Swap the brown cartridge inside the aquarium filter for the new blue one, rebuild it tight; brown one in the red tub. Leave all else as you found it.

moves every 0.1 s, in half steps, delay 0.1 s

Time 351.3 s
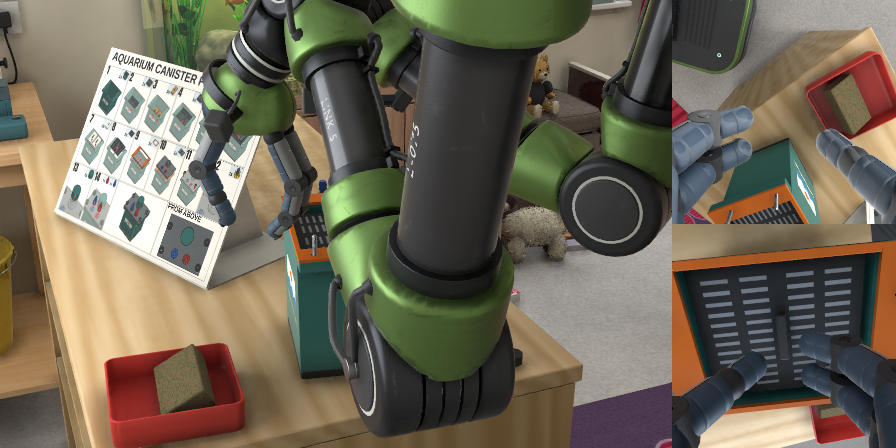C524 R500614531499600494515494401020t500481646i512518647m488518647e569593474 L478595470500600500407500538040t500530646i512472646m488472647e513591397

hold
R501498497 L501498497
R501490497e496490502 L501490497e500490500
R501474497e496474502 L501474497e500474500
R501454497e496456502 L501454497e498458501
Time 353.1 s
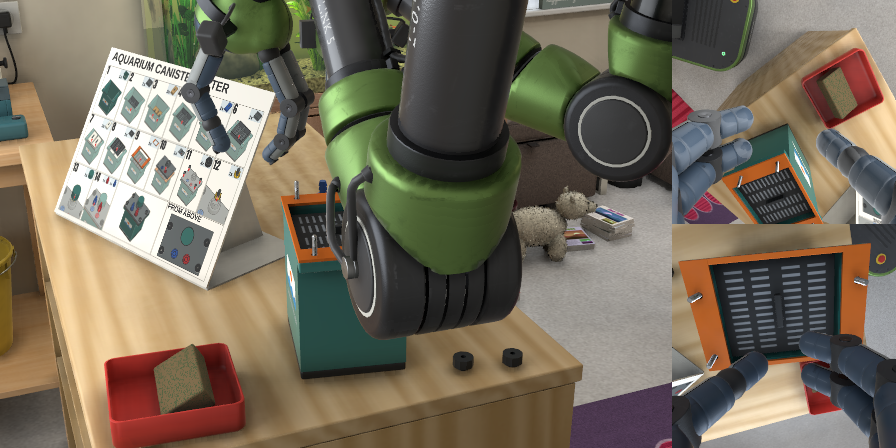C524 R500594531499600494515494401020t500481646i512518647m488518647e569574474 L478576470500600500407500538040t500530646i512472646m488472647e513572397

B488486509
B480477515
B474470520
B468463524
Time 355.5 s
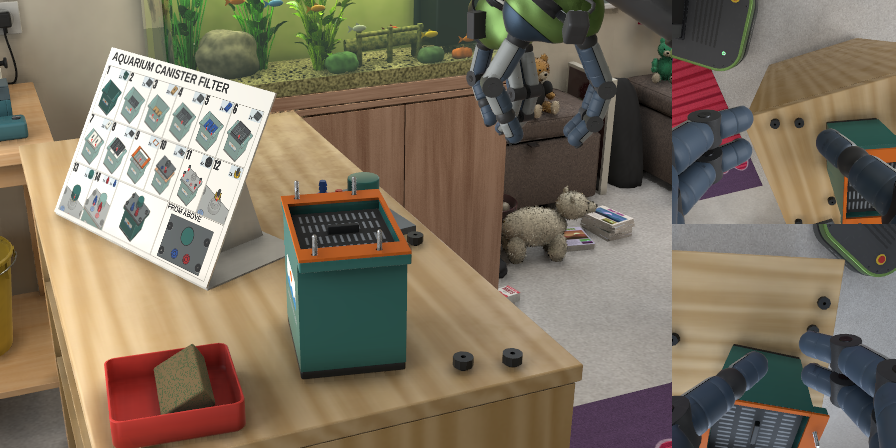C524 R549594543502600496548495412020t500481646i512518647m488518647e638574517 L549576477500600501400500503040t500530646i512472646m488472647e612572426

B498448526
B498442529
B499437531
B500435533
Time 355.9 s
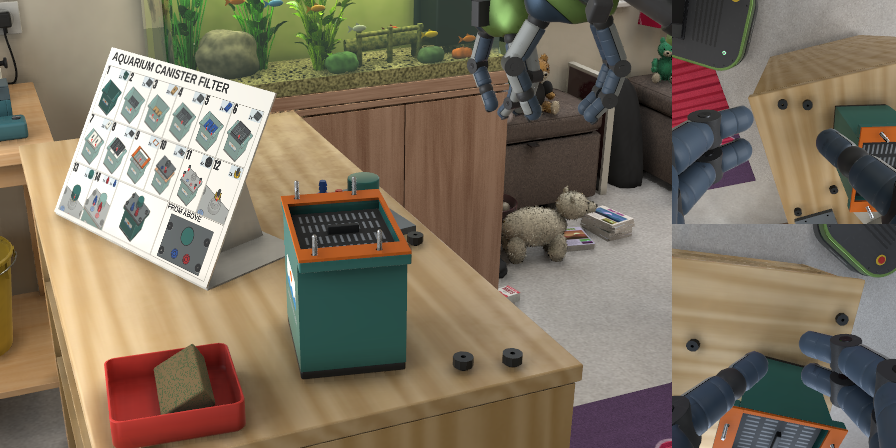C524 R552593556502600495553495416020t500481646i512518647m488518647e639574532 L556575491499600500400499497040t500530646i512472646m488472647e618572440

B500433534
B499432536
B499433533
B499437531
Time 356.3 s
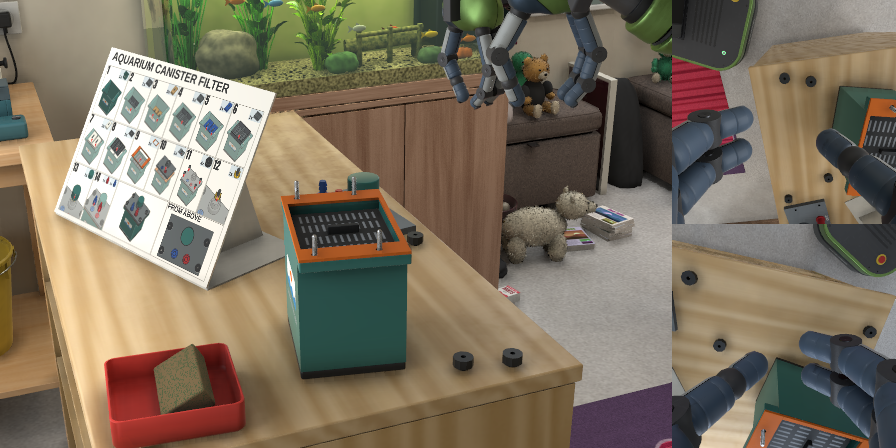C524 R544595574503600494561494421020t500481646i512518647m488518647e639574556 L555576509501600499401500487040t500530646i512472646m488472647e627573461

B498442529
B499449526
B500456522
B500463518
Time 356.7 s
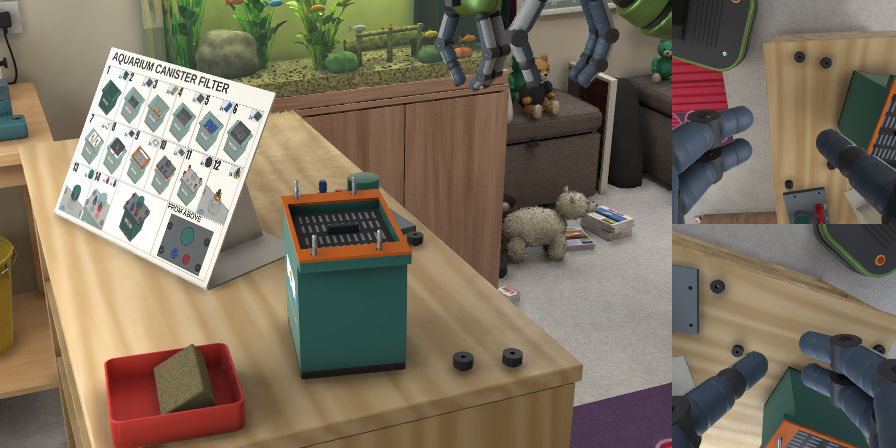C524 R544593587503600495568495427020t500481646i512518647m488518647e636574582 L561575524499600500402499478040t500530646i512472646m488472647e634573485

B500471514
B500481509
B500492504
hold
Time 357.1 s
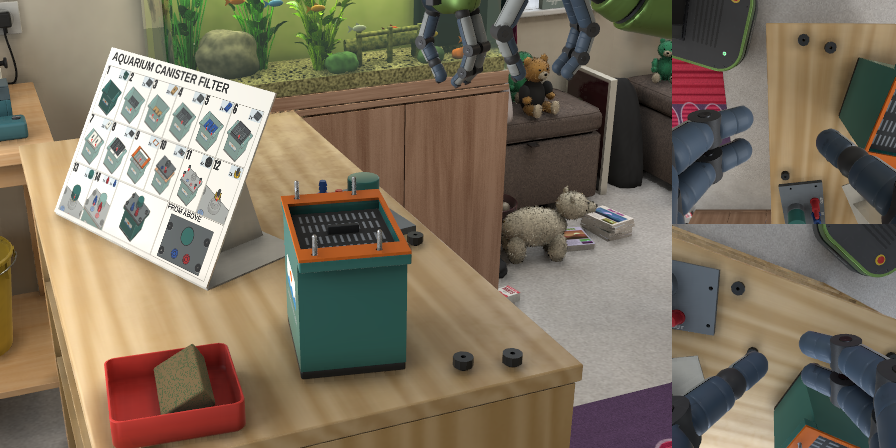C524 R541594594503600495571494430020t500481646i512518647m488518647e635574589 L559575532500600499403500474040t500530646i512472646m488472647e635573492

hold
hold
hold
hold
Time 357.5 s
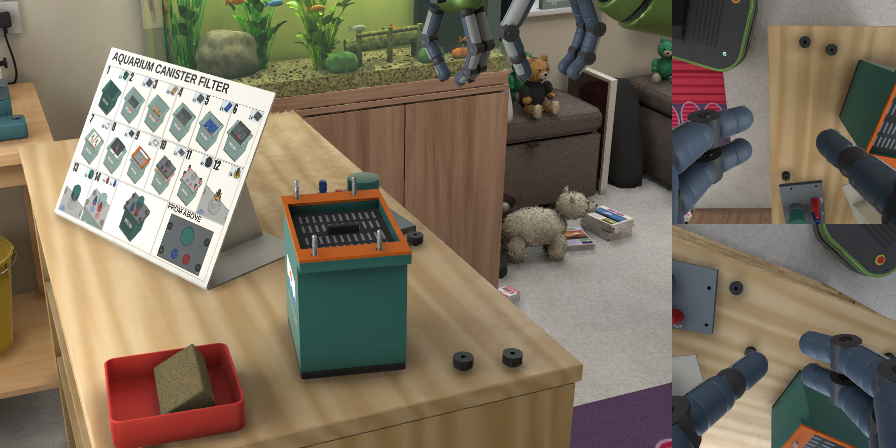C524 R541593592503600496571495430020t500481646i512518647m488518647e635574589 L560575530500600500403500474040t500530646i512472646m488472647e635573492

hold
hold
hold
hold
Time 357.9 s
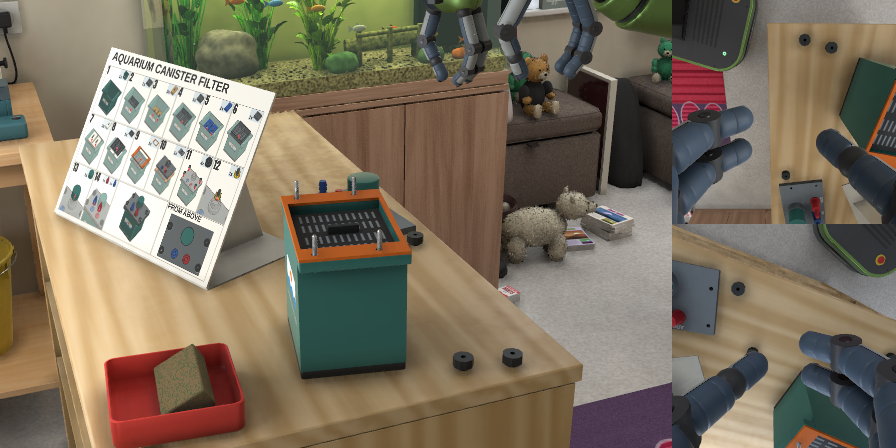C524 R541594594503600495571494430020t500481646i512518647m488518647e635574589 L560575531500600500403500474040t500530646i512472646m488472647e635573493

hold
hold
hold
hold
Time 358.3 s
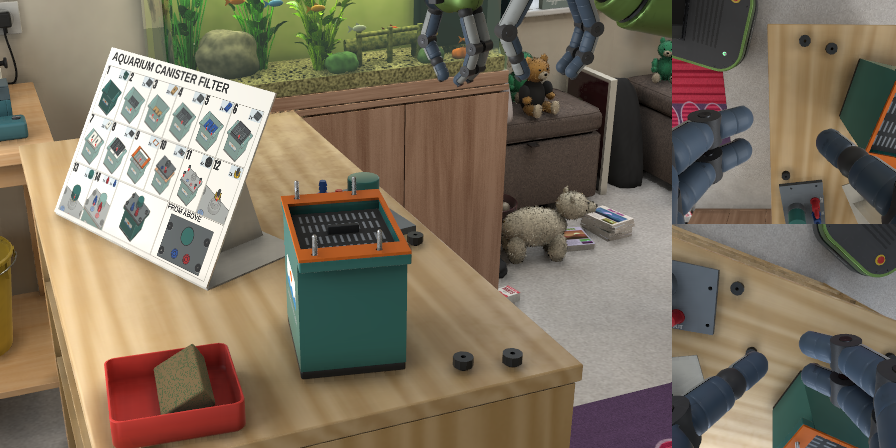C524 R541594593503600495571494430020t500481646i512518647m488518647e635574589 L560575530500600500403500474040t500530646i512472646m488472647e635573492

R494514516500504500500t500493500i500507500m500507500 L490502483
R482532531500506500500t500485500i500515500m500515500 L473504462500498500500
R467556551503512501500t500477500i500523500m500523500 L452510437
R456576566503514501500t500480500i500521500m500521500 L436518422
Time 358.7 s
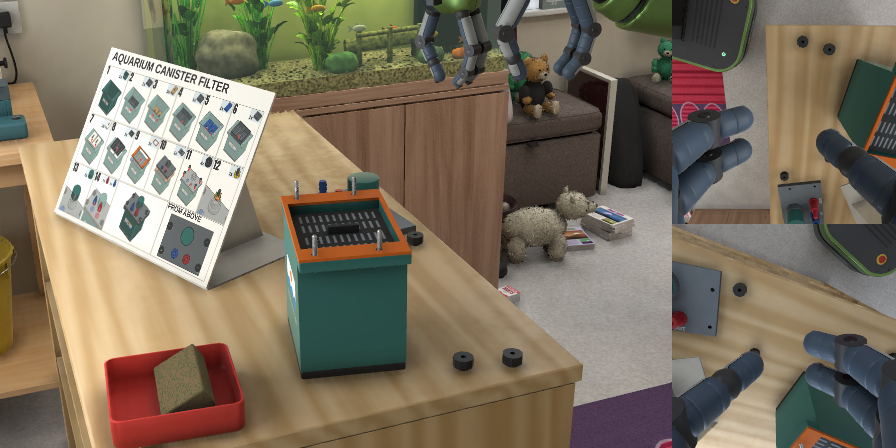C524 R539596596503600495570494428037t500472646i512527647m488527647e634574590 L557575528500600500403500474040t500530646i512472646m488472647e634573492

R449590578503518501500 L422524411500498500500
R444598587503518501500 L414528404501496502500
R441602590504520503500 L410530401
R440604593504520505500 L411530398501496502500
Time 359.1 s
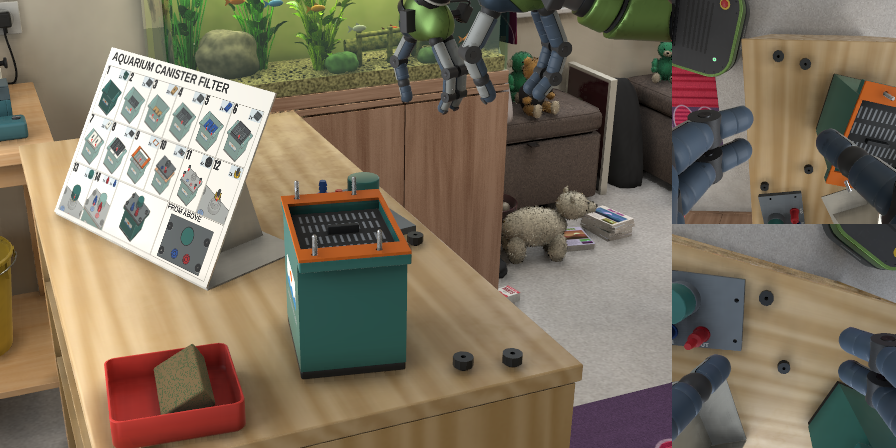C524 R530610608503600496563495422070t500456646i512544647m488543647e628573591 L544579514500600500404501473040t500530646i512472646m488472647e630572489

R441604590504520505500 L413526398
R443602589504520505500 L414522399
R447594583506518504500 L421518405499496503500
R449584578506518504500 L426516411
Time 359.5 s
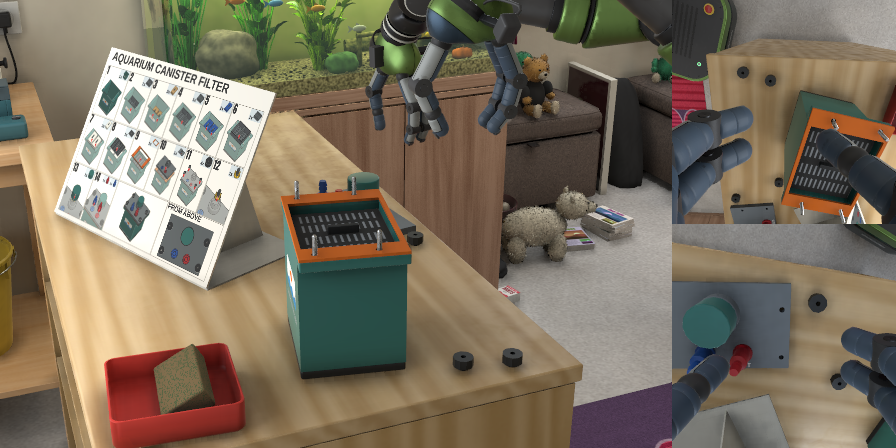C524 R521626623502600497554497416071t500456646i512544647m488544647e619571595 L530583498501600501404501471040t500530646i512472646m488472647e623571486

R457570567504514505500 L439514423
R463558558504514505500 L448510434498498501500
R475548541 L461512450
R484540527 L472514465
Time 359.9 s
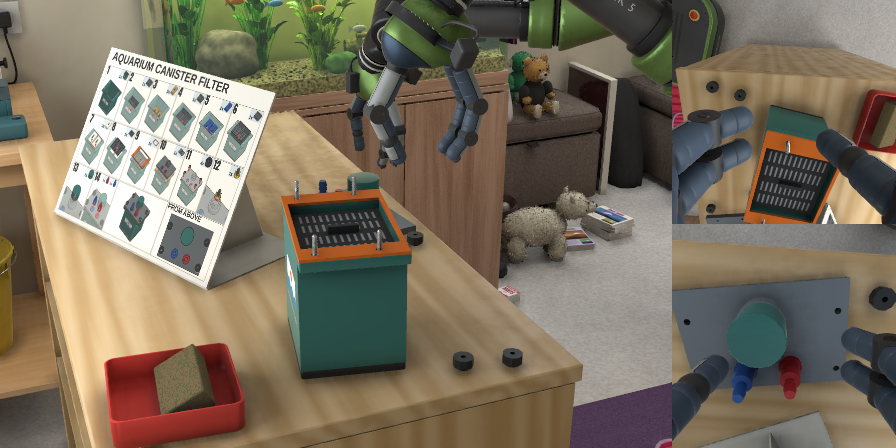C524 R513638633500600499547499411071t500456646i512544647m488544647e609567599 L519585486500600500405500470040t500530646i512472646m488472647e617569483

R494526514501504502500 L486514480
R501514506
hold
hold
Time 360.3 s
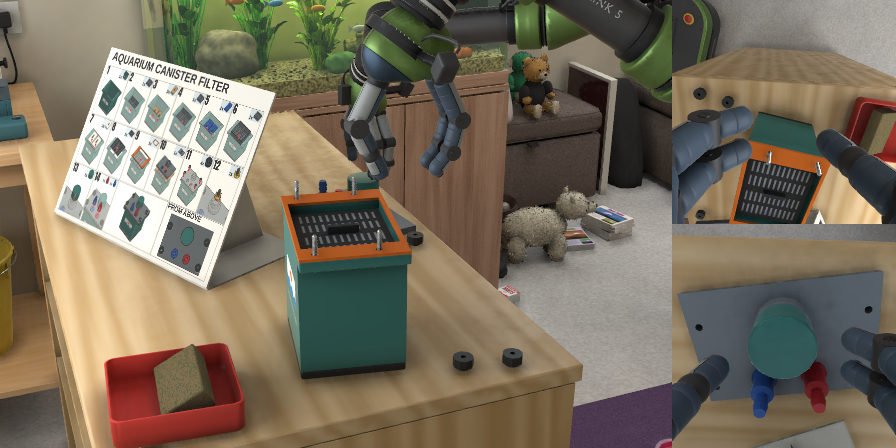C524 R511642636500600500545500411071t500456646i512544647m488544647e607566600 L516587483500600500405500469040t500530646i512472646m488472647e616568482

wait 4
R503500501
hold
R503500501
hold
hold
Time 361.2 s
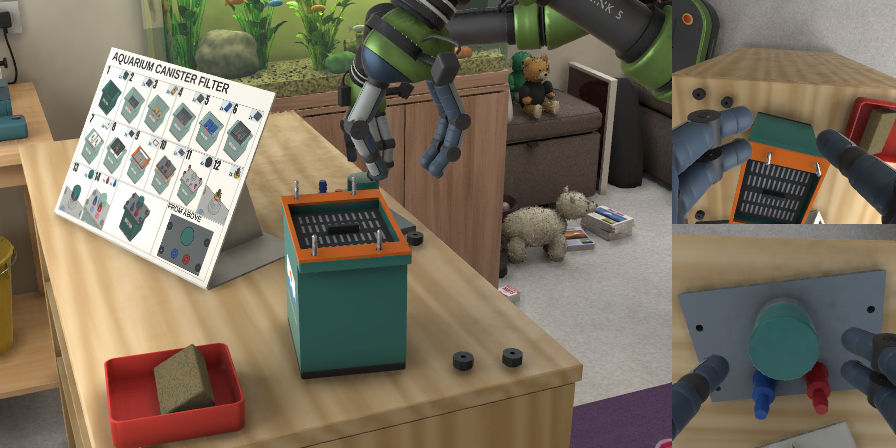C524 R511643636500600500544500410071t500456646i512544647m488544647e606566600 L516587483500600500405500469040t500530646i512472646m488472647e616568482

hold
R504516498500498500500
R500532500501496502500
R494546501502498504500
R490546503503498505500
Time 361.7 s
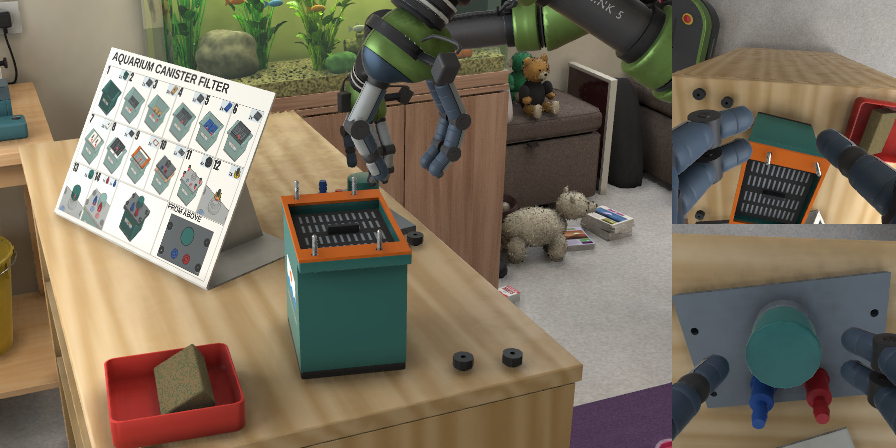C524 R511647636500600500546500411071t500456646i512544647m488544647e605565600 L516587483500600500405500469040t500530646i512472646m488472647e616568482

R488540503
R488530503502500508500
R487516504
R485502505
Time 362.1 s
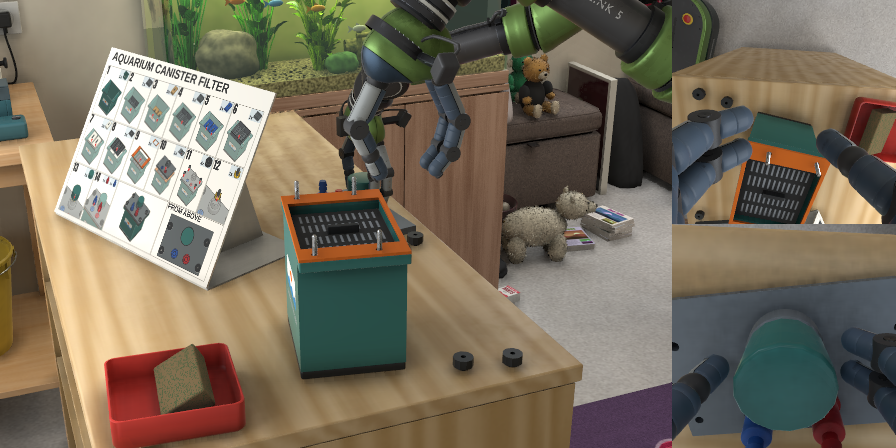C524 R511657636500600500546500411071t500456646i512544647m488544647e600562601 L516587483500600500405500469040t500530646i512472646m488472647e616568482

hold
hold
hold
hold
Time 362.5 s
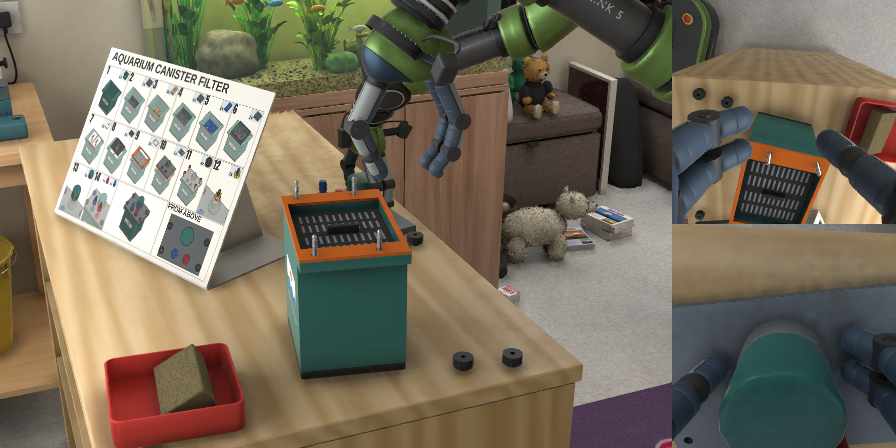C524 R511660636501600500546499411071t500456646i512544647m488544647e598561602 L516587483500600500405500469040t500530646i512472646m488472647e616568482

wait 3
R478460506
R477458507
R477456507
hold
R478458509
hold
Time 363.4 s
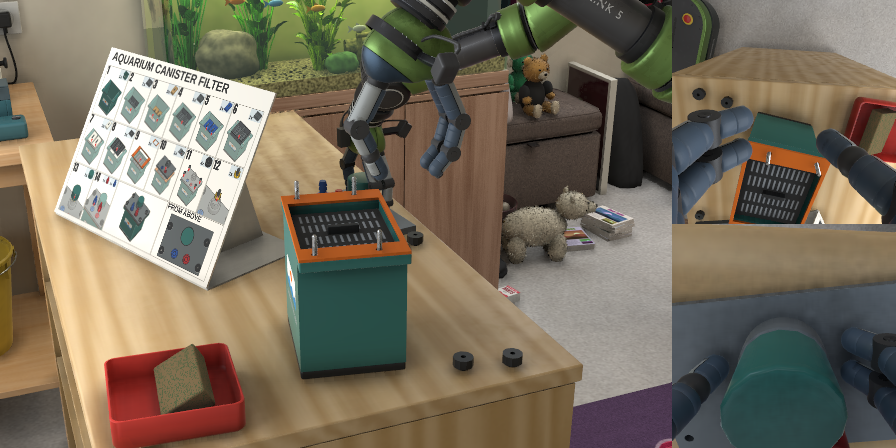C524 R511660636501600500546499411071t500456646i512544647m488544647e598561602 L516587483500600500405500469040t500530646i512472646m488472647e616568482

hold
hold
Rt500507500i500493500m500493500
Rt500511500i500488500m500489500
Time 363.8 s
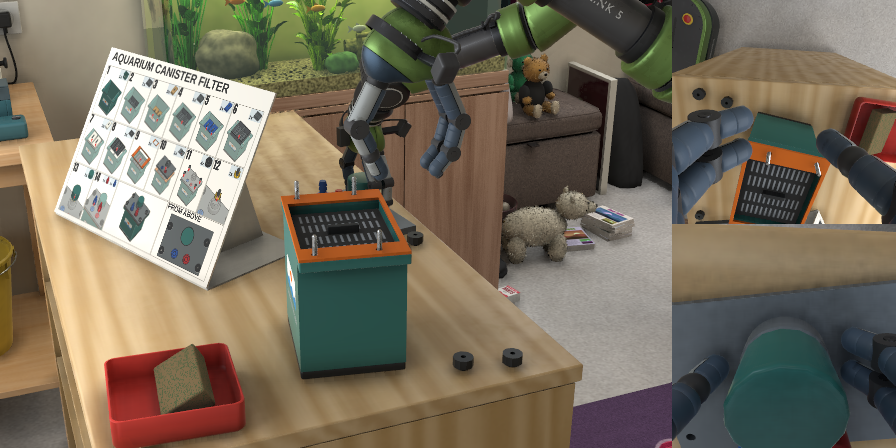C524 R510659636501600500546499411070t500456646i512543647m488543647e598561602 L516587483500600500405500469040t500530646i512472646m488472647e616568482

Rt500511500m500488500
Rt500512500i500488500m500488500
Rt500505499i500496499m500496499
Rt500521493i500485496m500485496
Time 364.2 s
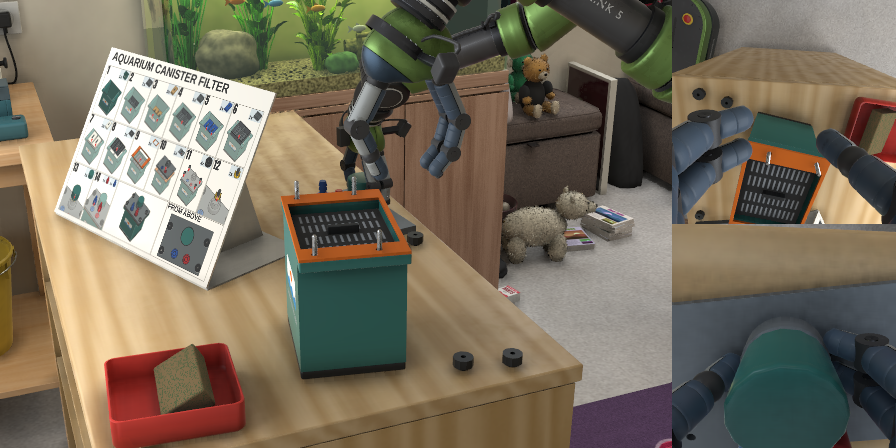C524 R511659636501600500546499411049t500466646i512532647m488533647e598561602 L516587483500600500405500469040t500530646i512472646m488472647e616568482

Rt500537484i500473491m500471491
Rt500545476i500465487m500463486
Rt500543478i500465487
Rt500543477i500463486m500461485
R487454504
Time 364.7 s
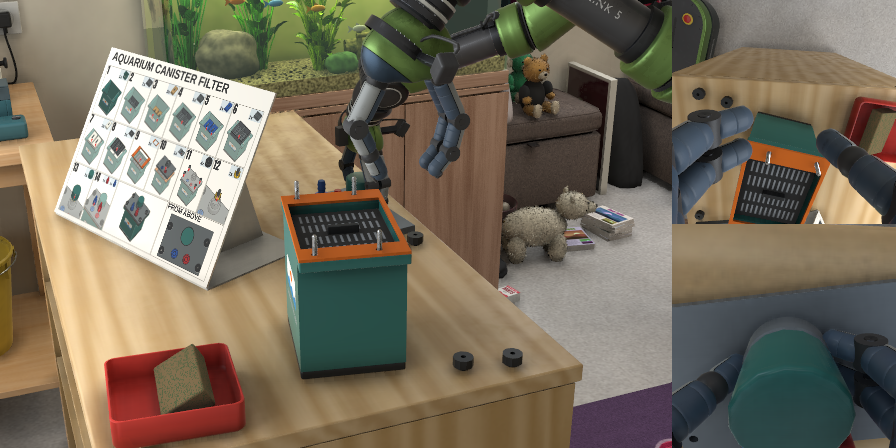C524 R510659636500600499546499411045t500470644i512532646m488533647e597561602 L516587483500600500405500469040t500530646i512472646m488472647e616568482

R492440502
R498426492503504507500
R503414474502508504500
R502404454499512503500
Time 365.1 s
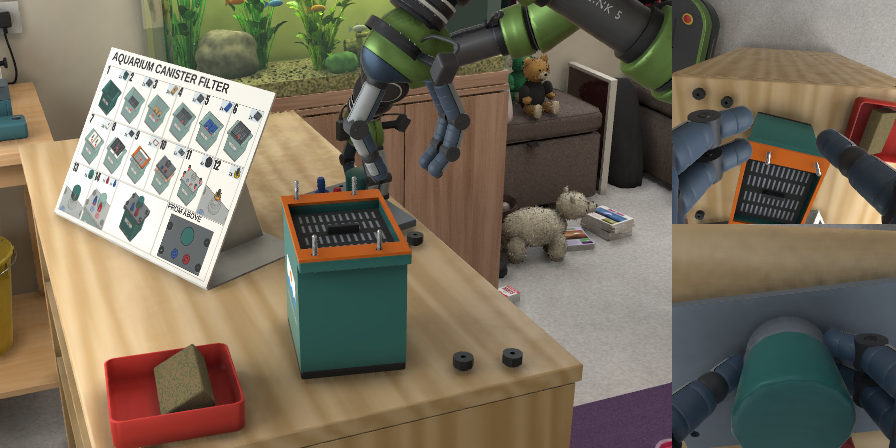C524 R510655636500600500545500411045t500470644i512532646m488533647e603564600 L516587483500600500405500469040t500530646i512472646m488472647e616568482

R500390436499516503500
R496382422500518504500
R494378410500520504500
R496384400500520504500
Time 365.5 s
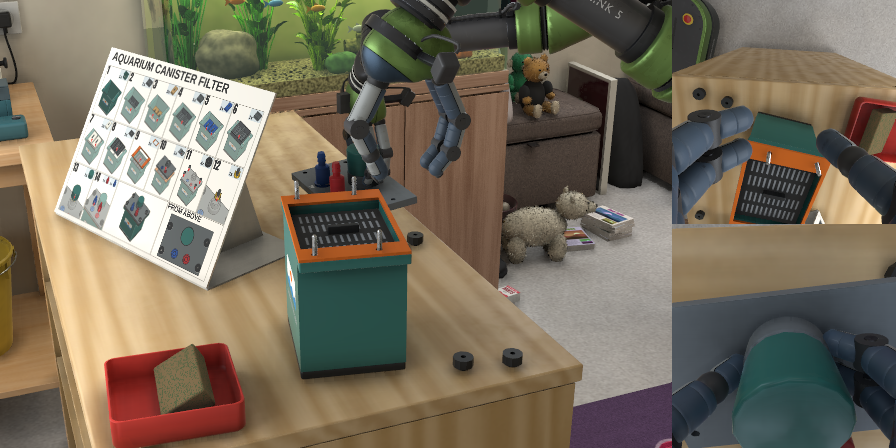C524 R510639626499600500537501407045t500470644i512532646m488533647e608567595 L516587483500600500405500469040t500530646i512472646m488472647e616568482

R500392394497520504500
R502398388497518504500
R503402386497516504500
R501406382499514503500
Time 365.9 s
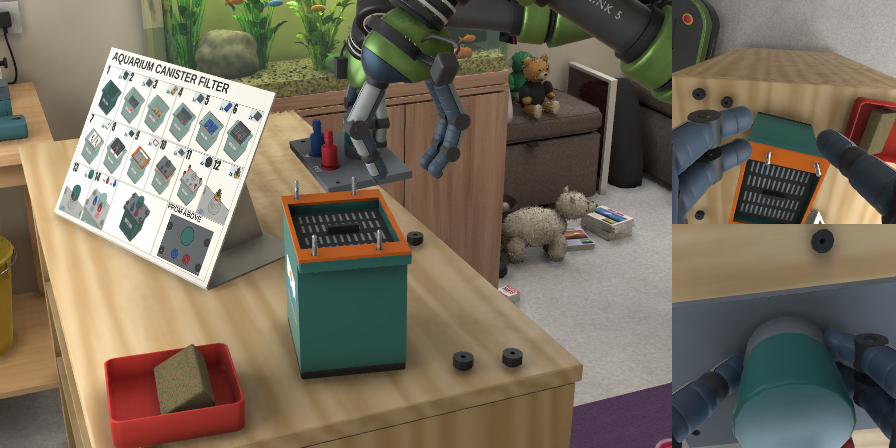C524 R509622610497600500527501404045t500470644i512532646m488533647e608567590 L516587483500600500405500469040t500530646i512472646m488472647e616568482

R497412379499512503500t500542479m500460484
R496418376499512503500
R495426369497510504500
R495432365497510504500
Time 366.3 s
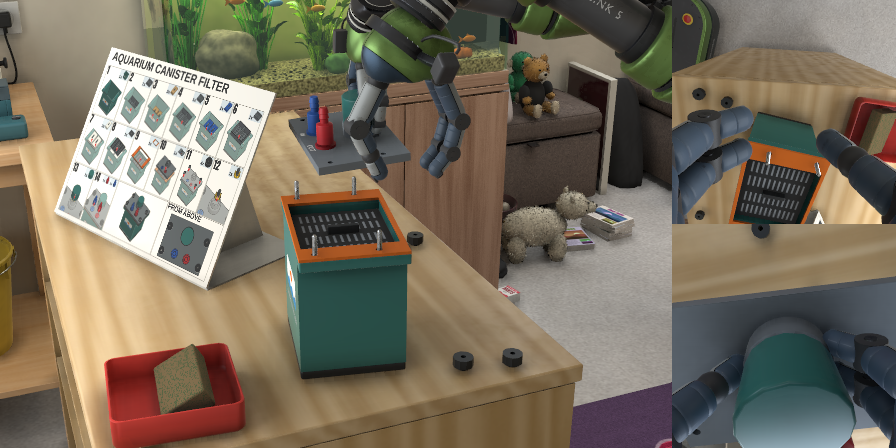C524 R508609591496600500520501402045t500470644i512532646m488533647e605565584 L516587483500600500405500469040t500530646i512472646m488472647e616568482

R498440361
R498448361497506504500
R499460360
R499472360500504504500
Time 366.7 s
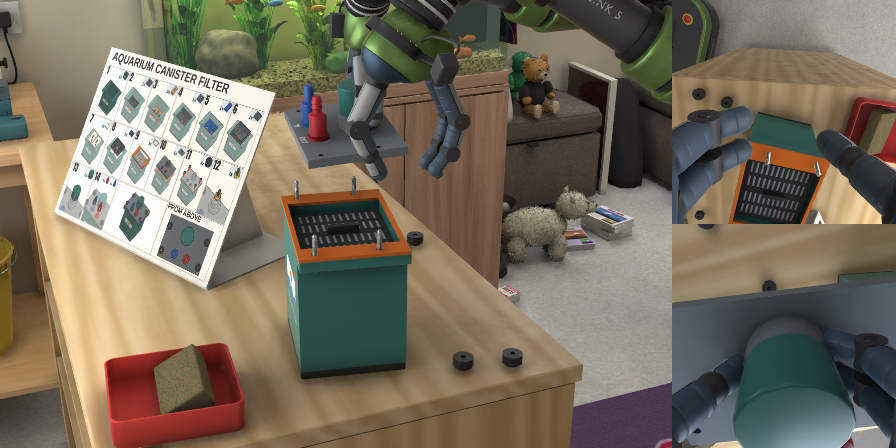C524 R507600569494600500516501401045t500470644i512532646m488533647e600562575 L516587483500600500405500469040t500530646i512472646m488472647e616568482

R503486359
R503498363500502504500
R503508372497502504500
R504514387497502504500
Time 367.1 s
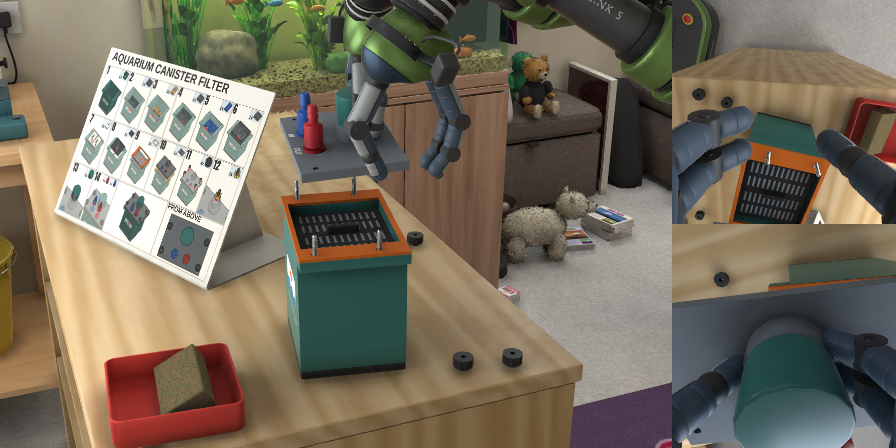C524 R506598547493600500515501401045t500470644i512531646m488533647e596557565 L516587482500600500405500469040t500530646i512472646m488472647e616568482

R502518408
R503520432
R502526459497500504500
R502524481
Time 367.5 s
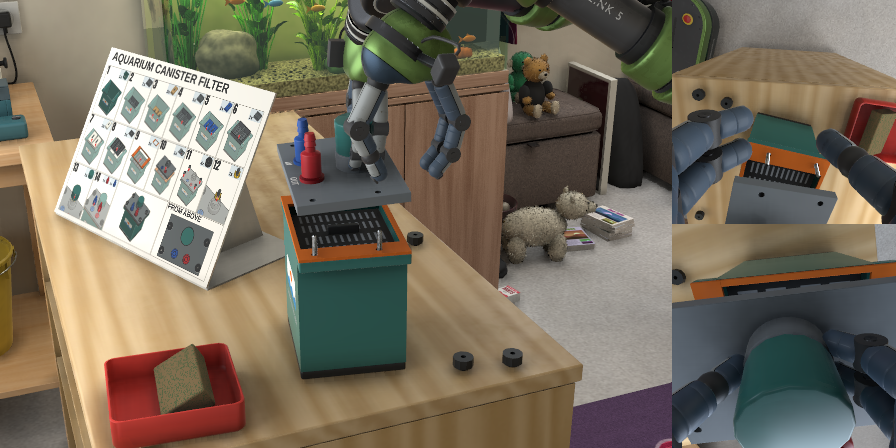C524 R506602532492600500514501401045t500470644i512531646m488533647e593553559 L516587482500600500405500469040t500530646i512472646m488472647e616568482

hold
R505504502499500503500
R505496502
hold
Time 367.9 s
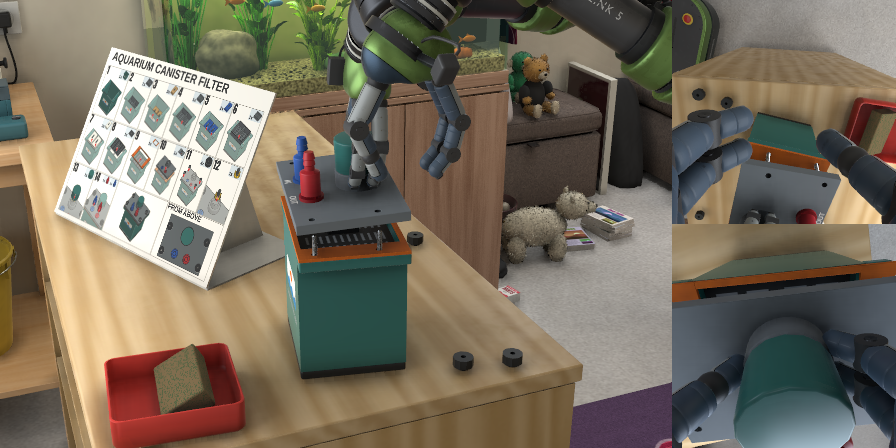C524 R506606531492600499514500401045t500470644i512531646m488533647e593553559 L516587482500600500405500469040t500530646i512472646m488472647e616568482

hold
R503492501
hold
R504494503
R506496504
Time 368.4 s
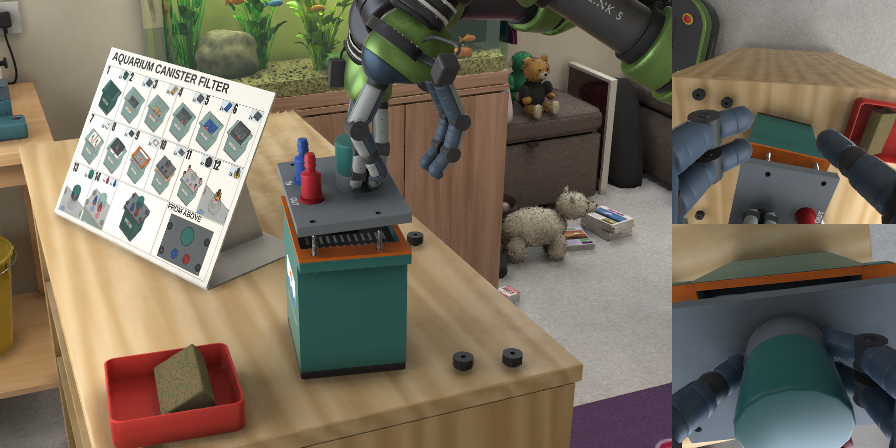C524 R506606531492600499514500401045t500470644i512531646m488533647e593553559 L516587482500600500405500469040t500530646i512472646m488472647e616568482

R508498503
hold
hold
hold
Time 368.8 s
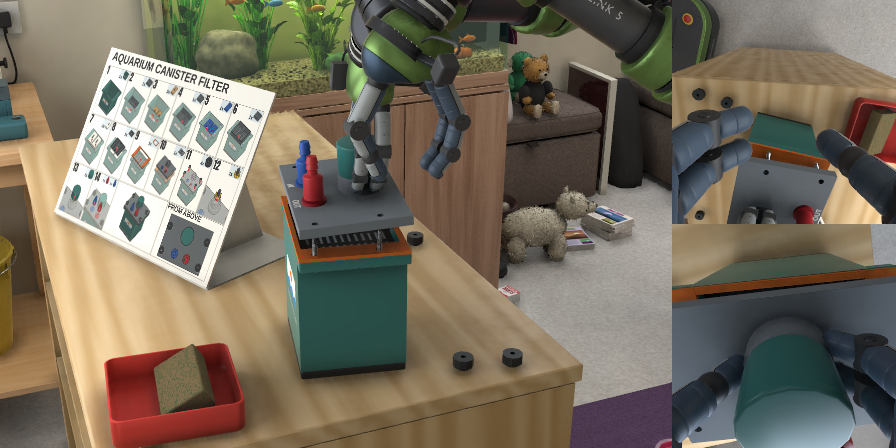C524 R506607531492600499514500401045t500470644i512531646m488533647e594553559 L516587482500600500405500469040t500530646i512472646m488472647e616568482

R503492501t500541480i500462485m500459483
R504498505496500506500
R506500508492502511500
R507502510492502511500
R506500508
R507504505
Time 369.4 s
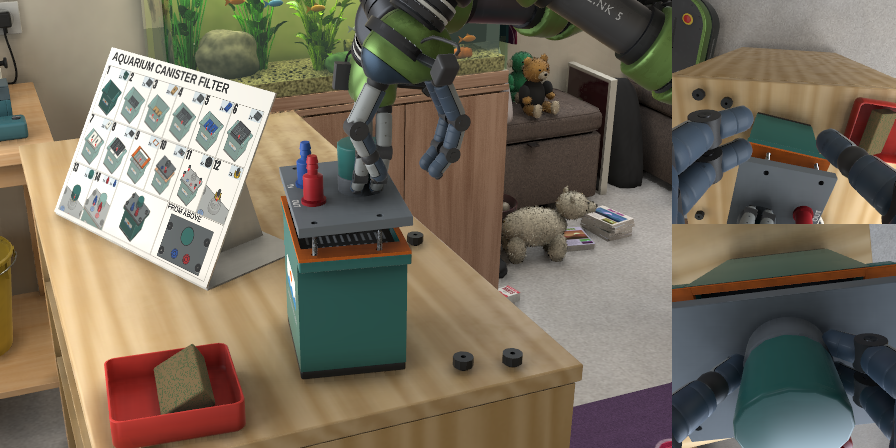C524 R506607531488599496513498401045t500470644i512531646m488533647e596555561 L516587482500600500405500469040t500530646i512472646m488472647e616568482

R505506502499500503500
R507508501
R505510502
R505508502
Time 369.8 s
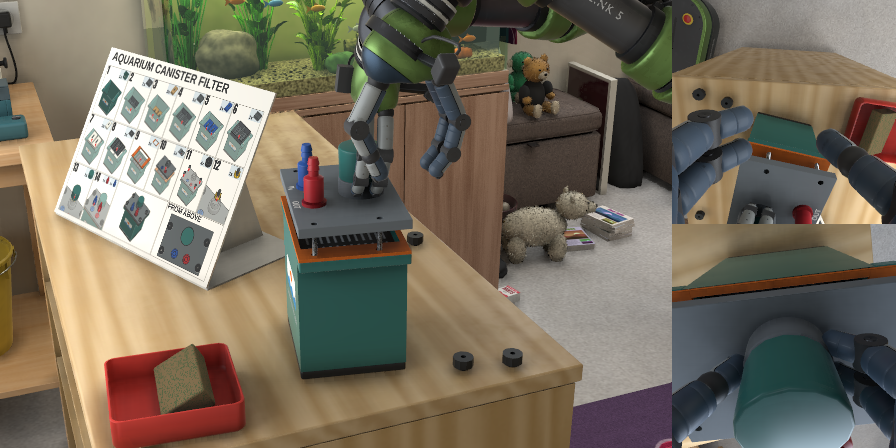C524 R507609532487599495513497401045t500470644i512531646m488533647e597556561 L516587482500600500405500469040t500530646i512472646m488472647e616568482

R506510504
R505510502
R505510502
R505510502
